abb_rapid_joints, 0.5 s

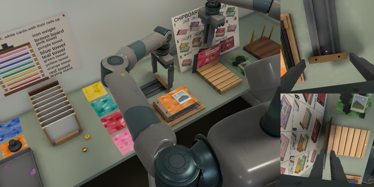R joints 99 32 -94 74 -83 93 -59, 723 -237 179, 0 0 -100, -98 -19 0, 16. L joints 90 10 -100 68 -86 81 -21, 706 14 44, 0 0 -100, 98 20 0, 128. Torso joints 626. Camera -182 380 966, 66 -18 -73, -33 -94 -7
T_ROB_R: MoveAbsJ [99.2,32.0,-94.0,74.2,-82.7,92.7,-59.1], vmax, fine, tool0;
T_ROB_R: g_MoveTo 16.1;
T_ROB_L: MoveAbsJ [90.1,9.6,-99.6,68.0,-86.3,81.1,-20.6], vmax, fine, tool0;
T_ROB_L: g_MoveTo 128.0;
Set_torso [625.8];

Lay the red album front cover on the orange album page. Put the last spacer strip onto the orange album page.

T_ROB_R: MoveAbsJ [96.0,34.5,-94.7,72.6,-84.9,90.0,-63.2], vmax, fine, tool0;
T_ROB_L: MoveAbsJ [88.6,9.4,-100.2,67.4,-87.4,79.7,-20.7], vmax, fine, tool0;
